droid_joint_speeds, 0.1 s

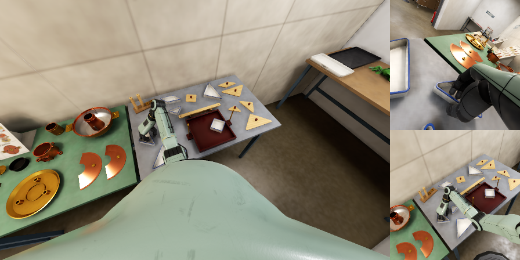R joints -21 32 66 37 -103 -94, 550 303 847, 0 0 -100, -52 85 0, 24, tips 19 35 149, 31 78 150, 8 78 150, -13 48 79. Torso joints 680. Base. Camera 99 -1 1646, 54 -1 -84, -1 -100 0

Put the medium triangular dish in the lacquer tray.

[0.00, 0.00, 0.00, 0.00, 0.00, 0.00, 0.85, -0.001, 0.026, 0.000, 0.000, -0.031, 0.000, 0.000, -0.025, 0.000, 0.000, 0.000, 0.000, 0.000, 0.000, 0.000, 0.00]
